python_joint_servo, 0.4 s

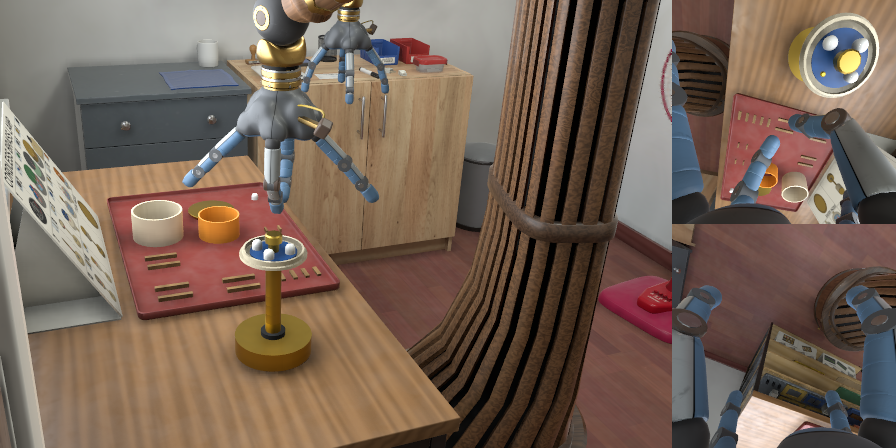R joints 105 106 -123 142 73 -57 -53, 298 -499 160, 0 0 -100, 0 100 0, 195, tips 0 -110 179, 109 0 179, 0 109 179, -109 0 179. L joints 76 108 -114 128 90 -61 -53, 495 406 215, 0 0 -100, 21 98 0, 24, tips 0 22 179, 146 0 158, 0 -22 179, -146 0 158. Torso joints 421. Base. Camera 520 1506 681, -10 -90 -42, -100 9 4
right.servo_j([1.835, 1.841, -2.155, 2.472, 1.268, -1.001, -0.926])
right.gripper.move(0.195)
right.move_thumb(0.000, -0.110, 0.179)
right.move_index(0.109, 0.000, 0.179)
right.move_middle(0.000, 0.109, 0.179)
right.move_ring(-0.109, 0.000, 0.179)
left.servo_j([1.319, 1.885, -1.984, 2.241, 1.572, -1.059, -0.929])
left.gripper.move(0.024)
left.move_thumb(0.000, 0.022, 0.179)
left.move_index(0.146, 0.000, 0.158)
left.move_middle(0.000, -0.022, 0.179)
left.move_ring(-0.146, 0.000, 0.158)
torso.move(0.421)
base.move(0.000, 0.000, 0.000)

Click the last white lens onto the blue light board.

right.servo_j([1.836, 1.838, -2.159, 2.471, 1.263, -1.000, -0.925])
left.servo_j([1.124, 1.816, -2.012, 2.275, 1.469, -1.075, -0.611])
left.gripper.move(0.025)
left.move_index(0.145, 0.000, 0.158)
left.move_ring(-0.145, 0.000, 0.158)
torso.move(0.423)
